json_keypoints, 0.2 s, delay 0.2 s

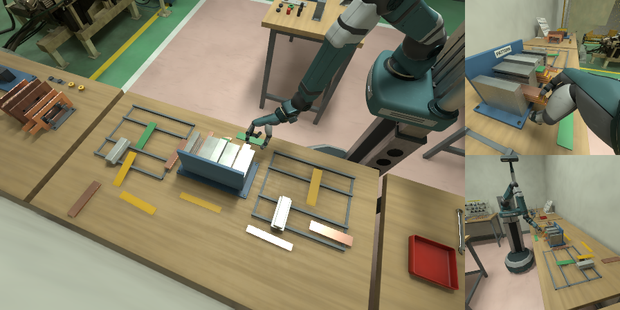R 500 395 85, 4 66 -75, 100 -4 2, 28, tips 15 17 124, 15 76 125, 7 44 74. Base. Camera 411 883 842, 18 -47 -87, -94 -35 -1
{"arm": {"points": [495.6, 316.1, 175.4, 476.3, 396.0, 84.7, 524.4, 394.1, 85.5], "thumb": [14.8, 16.9, 124.1], "index": [14.7, 76.4, 125.3], "middle": [6.5, 43.6, 73.9]}, "base": [0.0, 0.0, 0.000]}

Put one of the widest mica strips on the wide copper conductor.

{"arm": {"points": [492.6, 303.8, 181.8, 475.3, 382.8, 89.9, 523.1, 380.5, 91.4], "thumb": [14.9, 16.7, 124.1], "index": [15.4, 75.8, 125.3], "middle": [6.5, 43.7, 74.1]}}
